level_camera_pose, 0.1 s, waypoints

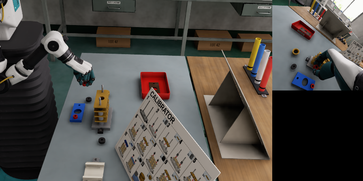R -207 727 1064, 0 100 1, 100 0 -2, 12, tips 15 32 125, 24 58 125, 6 60 125, -9 40 59, -21 39 53. Base. Camera 1683, 2 58 81, 100 -3 0
R448682516500600501600500498012t500500500i500500500m500500500r500500500l500500500 B500500500

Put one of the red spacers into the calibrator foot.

R458674513500600501600500498000t501509498i499497499m500496498r500501498l500501499
